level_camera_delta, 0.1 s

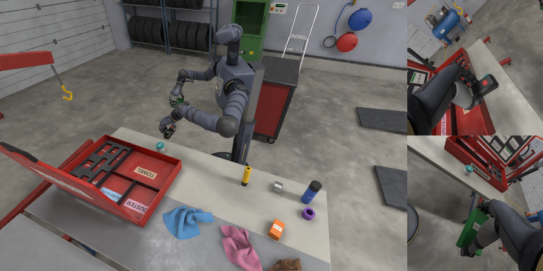R -198 836 1323, 0 100 0, -52 0 -86, 96, tips 16 -16 120, 21 106 122, 4 103 126, -12 103 122, -28 99 105. L -204 770 890, 0 100 1, 93 1 -37, 31, tips 15 -23 124, 21 -69 125, 5 -69 125, -12 -68 121, -27 -66 109. Base. Camera 982, 1 67 74, 100 -1 0

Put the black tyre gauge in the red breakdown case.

R500500499500500500494t496510501i499498501m501484501r501494501l500501499 L500499499500500500485t499481495i500510498m500507498r500503499l500500500 B500500475
